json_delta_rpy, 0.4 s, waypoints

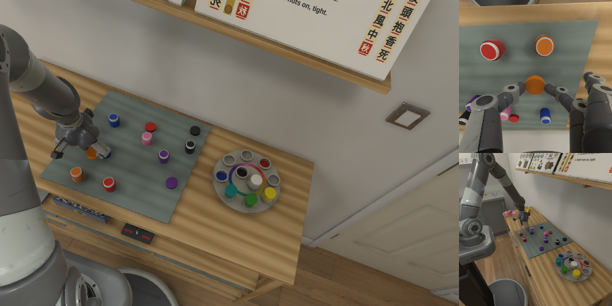R 482 234 91, 14 -2 -99, 9 100 0, 36, tips 0 -31 176, 30 100 175, 0 28 177, -30 99 175. Base. Camera 85 -201 926, 57 1 -82, 29 -94 19

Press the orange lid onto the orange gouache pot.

{"arm": {"position": {"x": -54.4, "y": 15.3, "z": 0.1}, "rotation": {"roll": -0.1, "pitch": 0.1, "yaw": -0.7}, "grip": 0.14, "thumb": {"thumb_x": 0.0, "thumb_y": 5.6, "thumb_z": -1.2}, "index": {"index_x": 0.0, "index_y": -0.4, "index_z": 0.2}, "middle": {"middle_x": 0.0, "middle_y": -7.8, "middle_z": -2.2}, "ring": {"ring_x": 0.0, "ring_y": -0.2, "ring_z": 0.1}}}
